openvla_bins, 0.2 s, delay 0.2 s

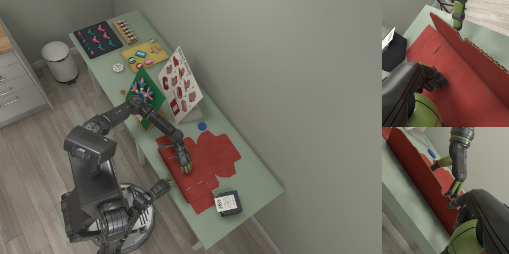R -143 346 1561, 31 30 90, 57 -82 7, 70, tips 15 -12 123, 15 103 125, 6 43 74, -10 40 66, -22 39 60. L -57 231 1664, -1 45 89, -38 -83 41, 79, tips 14 1 124, 21 -92 126, 4 -94 125, -12 -95 121, -27 -95 107. Base. Camera 2444, 10 -47 -88

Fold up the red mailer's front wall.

127 129 130 130 130 127 191 128 128 128 128 128 128 128 128 128 128 128 128 128 128 128 128 128 128 128 128 128 207 128 128 128 128 128 128 128 128 128 128 128 128 128 128 128 128 128 128
